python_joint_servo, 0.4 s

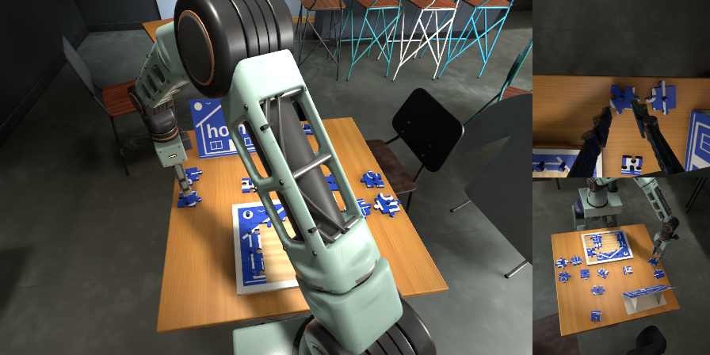R joints -24 41 10 88 -8 52 -68, 506 281 82, 0 -1 -100, 97 25 -1, 40. Torso joints 280. Base. Camera -3 123 663, 64 -10 -76, -16 -99 0
arm.servo_j([-0.417, 0.717, 0.170, 1.540, -0.145, 0.904, -1.191])
arm.gripper.move(0.040)
torso.move(0.280)
base.move(0.000, 0.000, 0.000)

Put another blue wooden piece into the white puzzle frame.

arm.servo_j([-0.422, 0.729, 0.170, 1.527, -0.147, 0.897, -1.187])
